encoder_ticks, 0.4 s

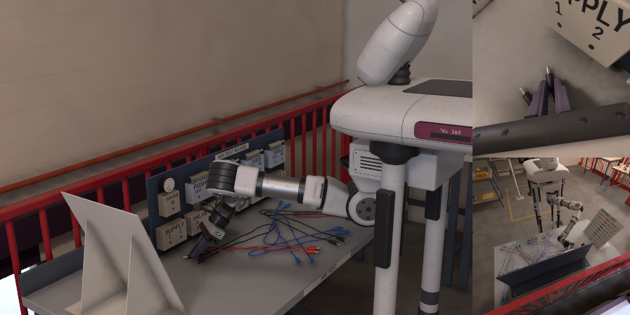R joints -33 101 119 98 118 82 -128, 822 28 16, 37 53 -77, 82 -57 0, 12. Torso joints 654. Base. Camera -312 1185 824, 60 -74 -29, -78 -62 -4
1678,3193,3406,3164,3391,2981,589,12,654,0,0,2048

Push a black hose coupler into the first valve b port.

1630,3269,3359,3300,3407,2941,662,0,654,0,0,2048
